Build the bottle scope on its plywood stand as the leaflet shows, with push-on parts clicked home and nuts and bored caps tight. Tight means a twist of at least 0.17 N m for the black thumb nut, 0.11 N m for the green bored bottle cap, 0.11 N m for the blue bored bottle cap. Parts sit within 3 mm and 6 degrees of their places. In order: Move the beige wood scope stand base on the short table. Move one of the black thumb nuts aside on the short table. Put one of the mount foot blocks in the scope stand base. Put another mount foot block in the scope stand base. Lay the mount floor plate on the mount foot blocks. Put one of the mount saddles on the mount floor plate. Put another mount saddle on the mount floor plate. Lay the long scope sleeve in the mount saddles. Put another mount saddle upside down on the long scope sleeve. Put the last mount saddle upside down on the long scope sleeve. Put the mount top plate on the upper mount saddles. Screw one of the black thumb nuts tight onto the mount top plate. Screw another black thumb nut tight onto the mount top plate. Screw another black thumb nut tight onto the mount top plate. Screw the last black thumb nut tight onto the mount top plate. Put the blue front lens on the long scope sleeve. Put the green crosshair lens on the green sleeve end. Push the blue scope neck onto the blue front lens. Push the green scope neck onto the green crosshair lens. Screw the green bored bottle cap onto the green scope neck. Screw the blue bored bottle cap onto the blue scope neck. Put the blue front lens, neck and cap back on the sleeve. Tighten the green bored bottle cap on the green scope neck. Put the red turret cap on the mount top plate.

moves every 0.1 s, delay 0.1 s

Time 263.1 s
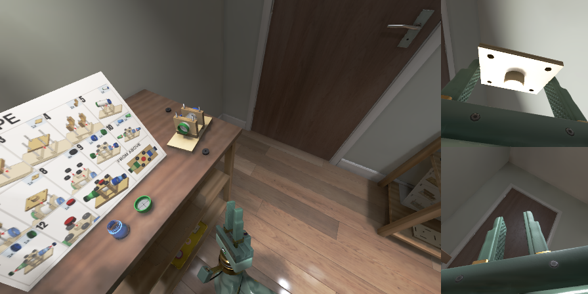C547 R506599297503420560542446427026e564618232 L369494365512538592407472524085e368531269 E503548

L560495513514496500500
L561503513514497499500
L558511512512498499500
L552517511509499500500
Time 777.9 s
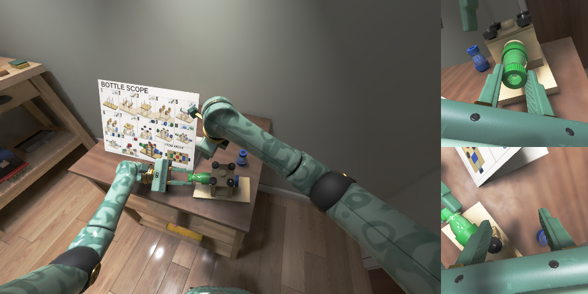C547 R495611356485591538556476579064e563584296 L474629334600508495491555417030e420611266 E503548

R559504501496524517500
R556510495496522516500
R539527496498514510500
R522542499499507504500
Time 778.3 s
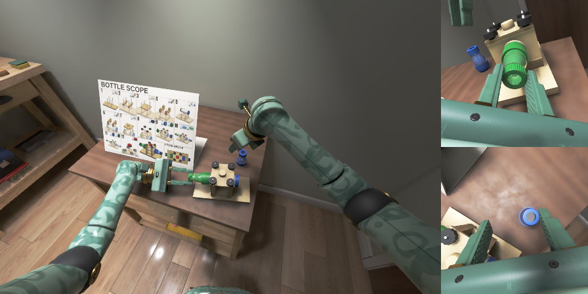C547 R516613356477589539581495558064e578590288 L474629334600508495491555417030e420611266 E503548

R510538501499503502500
R504525501
R501512500
hold
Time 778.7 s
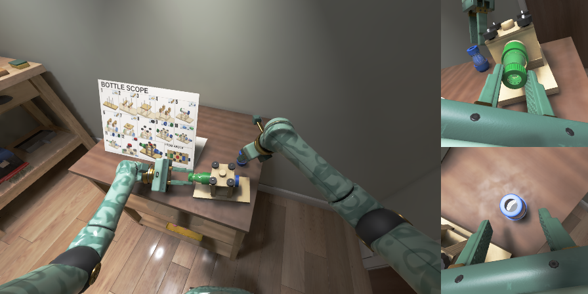C547 R523628357475588540585500553064e582596281 L474629334600508495491555417030e420611266 E503548

hold
hold
R498506502500500500503
R496513505500500500495
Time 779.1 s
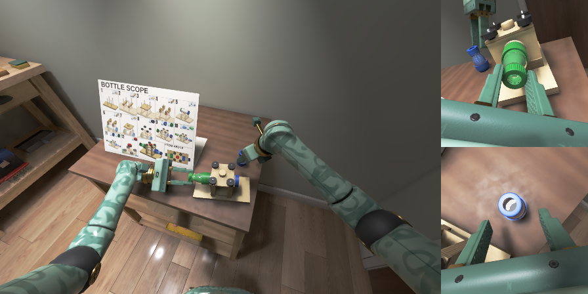C547 R522630357475588540585500553064e582596281 L474629334600508495491555417030e420611266 E503548

R494518507
R493519508500500500496
R494516507
R496513506
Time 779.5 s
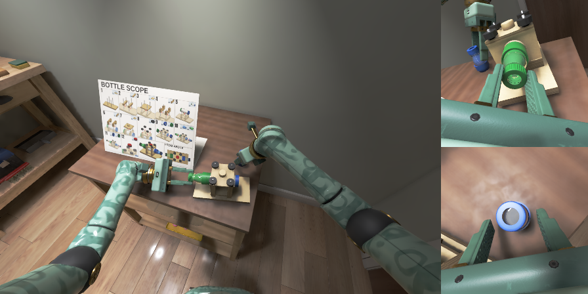C547 R520638360475589539585500553059e577597282 L474629334600508495491555417030e420611266 E503548

R497511505
R498510504
R499505502
R499501500501500500500
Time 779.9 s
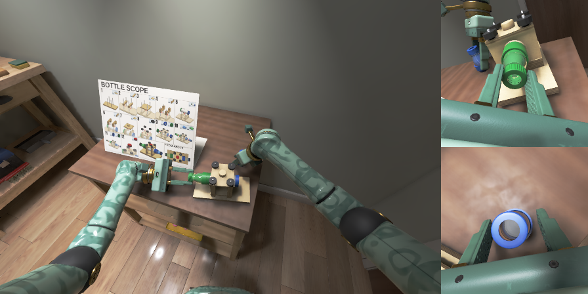C547 R519642362475588539585500553059e575597282 L474629334600508495491555417030e420611266 E503548

hold
R500500500500500500495
hold
R500499500500500500495
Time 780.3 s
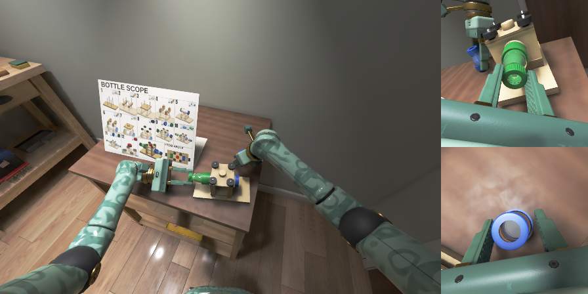C547 R518642362475588540585500553054e575597282 L474629334600508495491555417030e420611266 E503548

hold
R500499499500500500495
hold
R500500500500500500495
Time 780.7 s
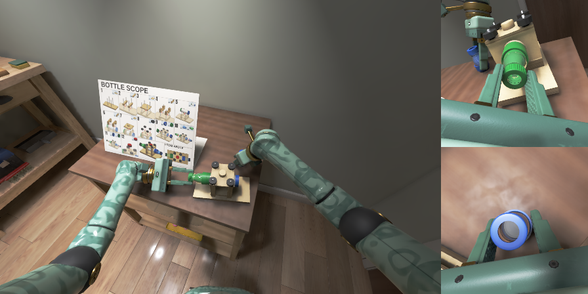C547 R518642362475588540585500553044e575597282 L474629334600508495491555417030e420611266 E503548

hold
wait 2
R500497499500500500495
R500492499
R500486500
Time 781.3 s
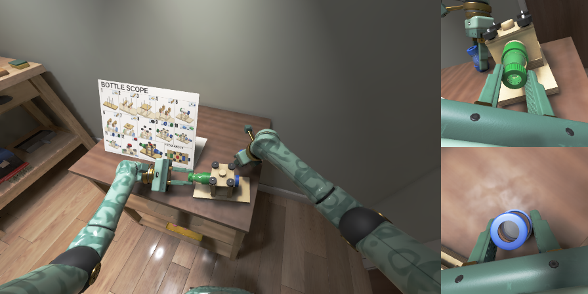C547 R518641362475588540585500553042e575597282 L474629334600508495491555417030e420611266 E503548

R500481500
R500480500
R500484500
R500490499
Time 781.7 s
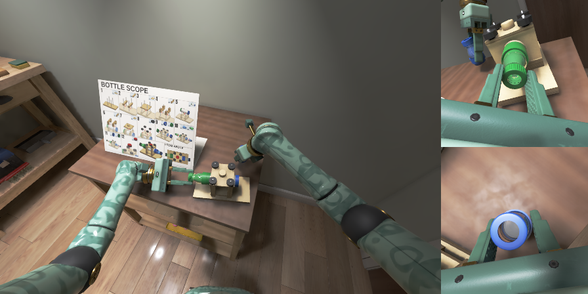C547 R518633362475588540585500553042e576595284 L474629334600508495491555417030e420611266 E503548

hold
hold
hold
R504499499499503503500
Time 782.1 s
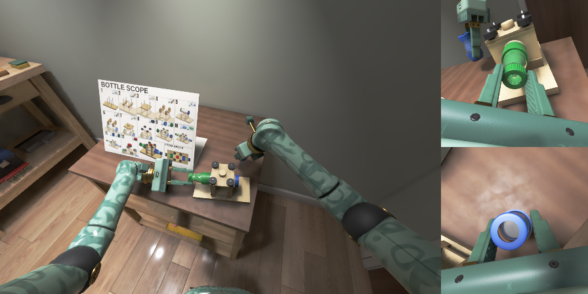C547 R518632362475588540585500553042e576595284 L474629334600508495491555417030e420611266 E503548

R508499497497507507500
R514500494494513513500
R520500491491518518500
R524499491489521521500
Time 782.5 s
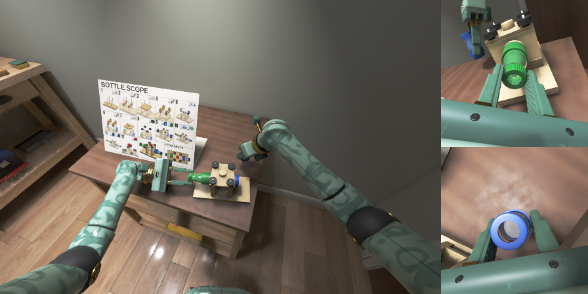C547 R522632361470587538589512543042e579596282 L474629334600508495491555417030e420611266 E503548

R525499490488522522500
R523499490487522522500
R520499489486522522500
R517499489484521522500
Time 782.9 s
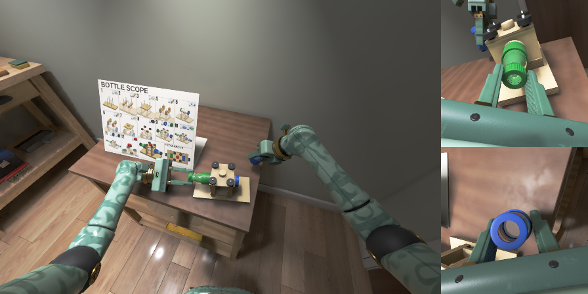C547 R533631356453581535587550502042e589600271 L474629334600508495491555417030e420611266 E503548

R514499488483520522500
R507499486482519522500
R501499484480518521500
R495499482479517521500e501506485
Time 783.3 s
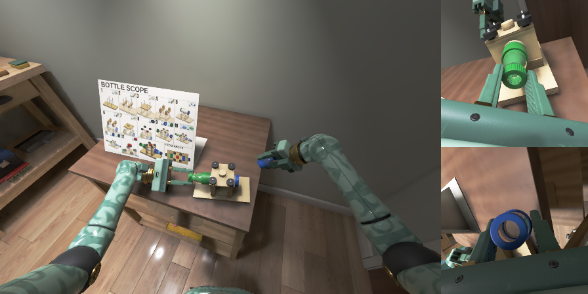C547 R538631351439573532565569467042e593601265 L474629334600508495491555417030e420611266 E503548

R491498481478517520500e500508484
R487498478477516519500e501507485
R484499476476514519500e501506485
R482498475475513519500e500505485
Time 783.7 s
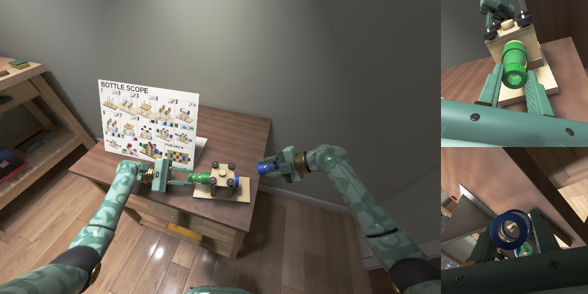C547 R534631342425561526525563427042e594605257 L474629334600508495491555417030e420611266 E503548

R481498475475512518500e499506485
R482499477476511517500
R483499481479510515500
R484501488487506509500
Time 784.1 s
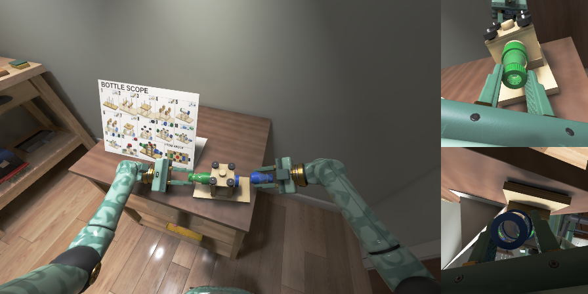C547 R526630332415548521496534406042e593607250 L474629334600508495491555417030e420611266 E503548

R486502495495502504500
R491502499
hold
hold
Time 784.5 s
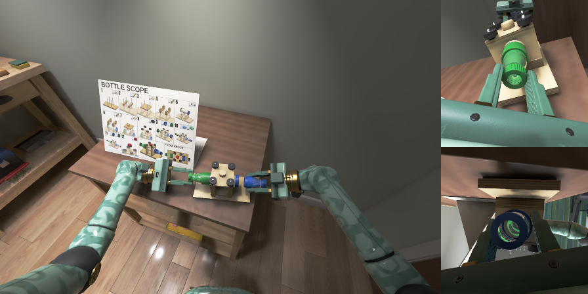C547 R521631329413544520491525404042e592608250 L474629334600508495491555417030e420611266 E503548

hold
R496498500
R492497500500500499500
R491498500
R493499500
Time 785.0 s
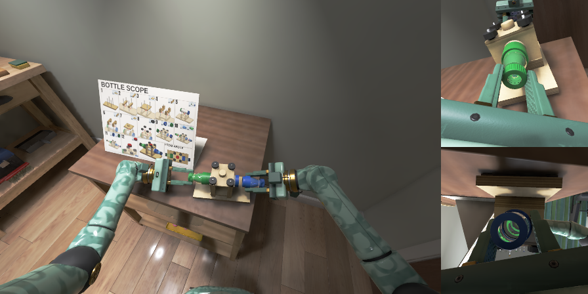C547 R519630330413545520491526404042e591609251 L474629334600508495491555417030e420611266 E503548

R496499500
hold
hold
hold
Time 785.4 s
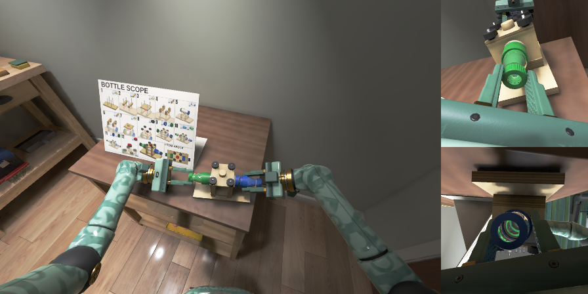C547 R517630330413545520491526404042e590609251 L474629334600508495491555417030e420611266 E503548

R498500500
R496500501500501500500
R494500501
R494499500
hold
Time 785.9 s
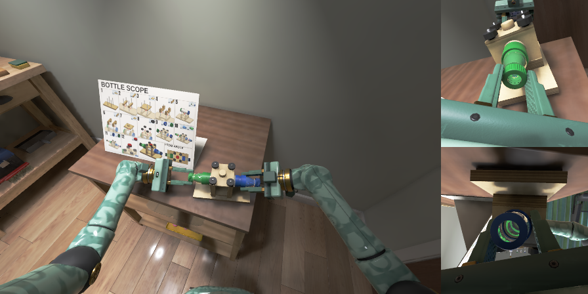C547 R515630330413545521490526404042e589609251 L474629334600508495491555417030e420611266 E503548

hold
hold
R499500500
R497500500
R496500500
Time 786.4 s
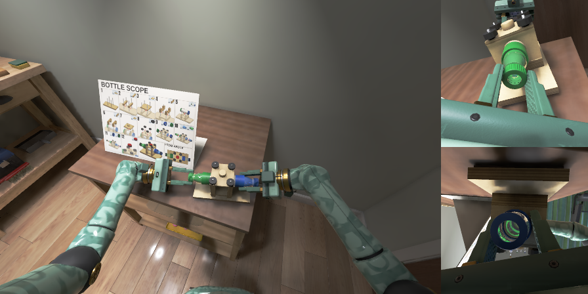C547 R514630330413545521490526404042e588609251 L474629334600508495491555417030e420611266 E503548

R495499500
R495499500
R495500500
R495500500500500501500
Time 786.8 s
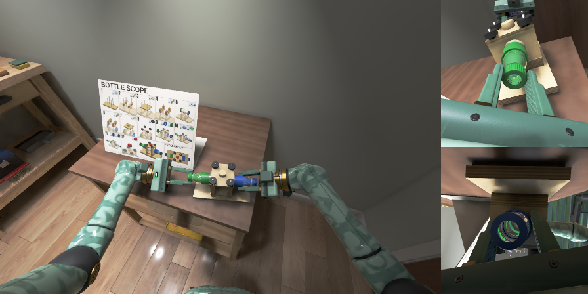C547 R513630330413546521491526404042e588610252 L474629334600508495491555417030e420611266 E503548

hold
L503500499
hold
R497499500500500501509 L503500499500500500509
R498499500
R500500499 L502500499
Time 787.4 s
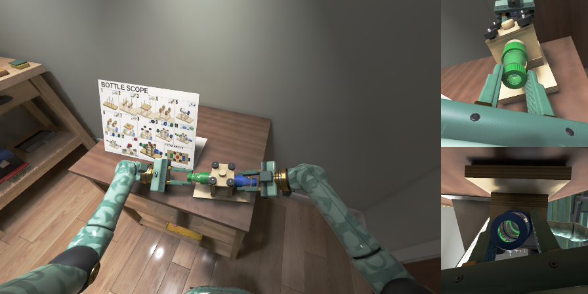C547 R513630330413545520491526404043e588610252 L474629334600508495491555417031e420611266 E503548

R502500499 L500499499
R503500499
L499500500
hold
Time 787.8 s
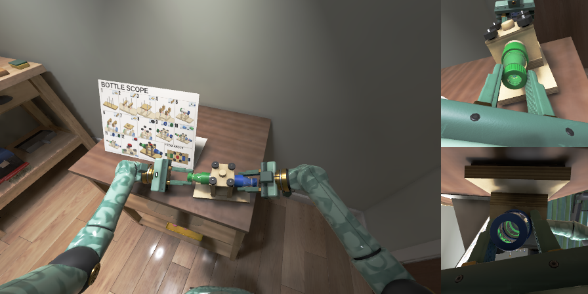C547 R513630330413544521490526404043e588610252 L474629334600508495491555417030e420611266 E503548

R502499500
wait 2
L499500499
R501500500 L501500499
hold
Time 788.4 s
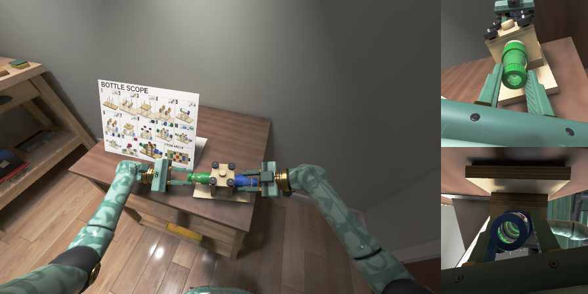C547 R514630330413544520491526404043e588610252 L474629334600508495491555417030e420611266 E503548

R500500499500500499515 L500499500500501500514
R500500499500500499511 L500499500500501500511
Re496502498 L500500500500500500500
R500499500
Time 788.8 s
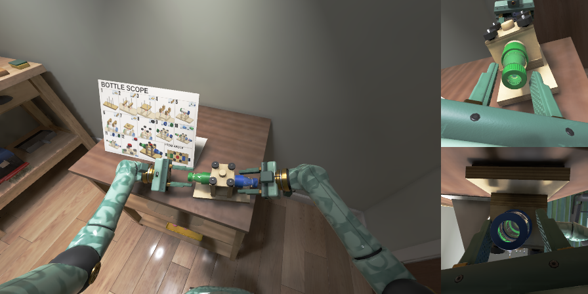C547 R514630330413545520491526404054e588609252 L474629334600508494491555417041e420611266 E503548

hold
hold
hold
R506496498 L492498500
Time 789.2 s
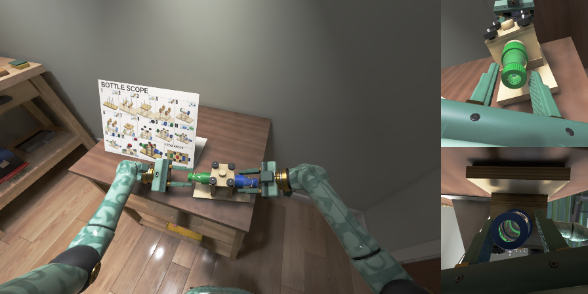C547 R514630330413545520491526404054e587610252 L474629334600508495491555417041e420611266 E503548

R514492496 L483497499500499500500
R521485493 L476494494500496500500
R526479489 L472490486501492499500
R529471482 L476483472502484497500e493513440
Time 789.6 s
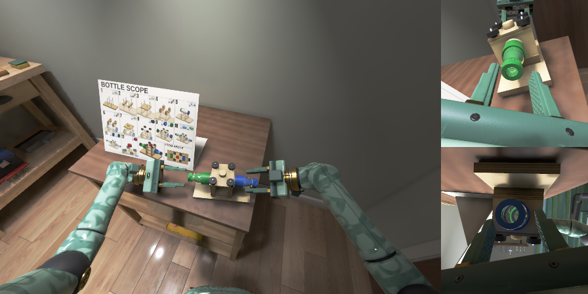C548 R521625328413545521491526404054e592608250 L466627332600508499495555417041e416611263 E503548

R530468477500500501500 L482478460502476496500e509515415
R534478471 L483476456502474495500e520509410
R535493470 L484477459502476495500e527500421
R527500477 L488484470502482497500
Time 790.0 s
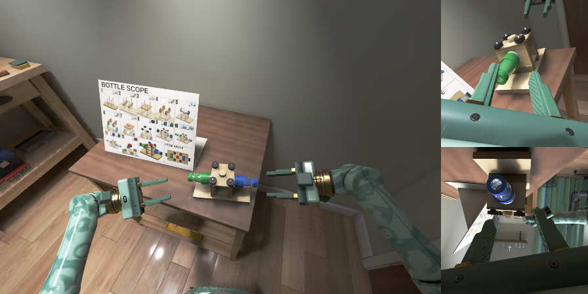C547 R537615316413545521490526404054e609600237 L457617314593502537529557423041e420615223 E503548

R517501485 L493490481501489498500
R508501493 L496495491
hold
hold
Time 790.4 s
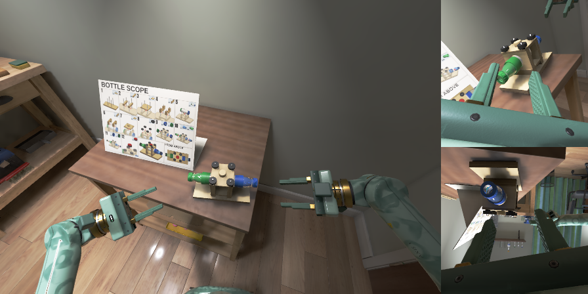C547 R542615312413545521490526404054e612597232 L454614309589501546537557427041e424614214 E503548

hold
hold
B500501499
B499504498
B498506496
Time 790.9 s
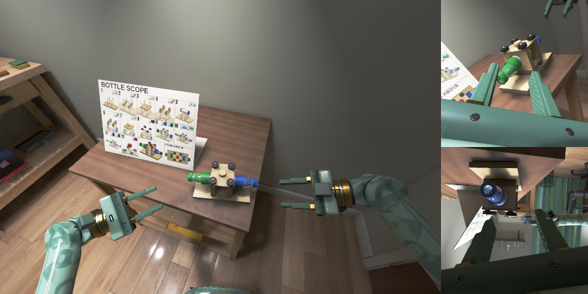C547 R542615312413545521490526404054e612597232 L454614309589500546537557427041e424614214 E503548

B498508495
B497511494
B496514492
B496516490
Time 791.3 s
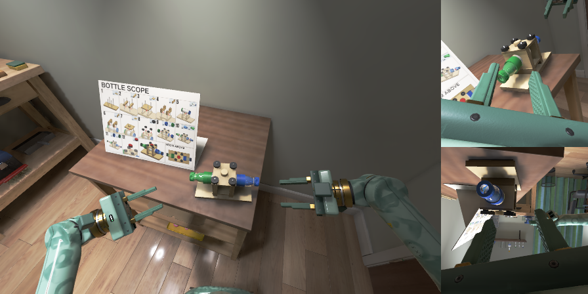C547 R542616312413545521490526404054e611597231 L454614309589500546537557427041e423614214 E503548

B495518489
B494521488
B494523486
B493525485
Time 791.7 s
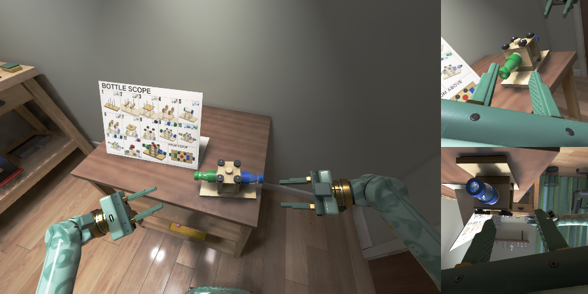C547 R542616312413545521490526404054e611597232 L454614309589500546537557427041e424614214 E503548

B492528484
B492530483
B492532481
B491534480
